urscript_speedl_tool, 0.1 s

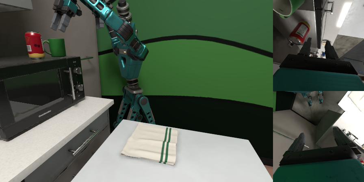R -262 -103 1164, 0 100 0, 45 0 -89, 94. L -359 -61 741, -33 89 -32, 87 16 -47, 47. Camera 1259, 0 31 95, 100 0 0

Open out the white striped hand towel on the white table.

speedl(in_tool([0.000, 0.000, 0.000, 0.00, 0.00, 0.00]), a=5) # right
rq_move(0) # right
speedl(in_tool([0.029, 0.235, 0.005, -0.06, 0.14, -0.97]), a=5) # left
rq_move(147) # left
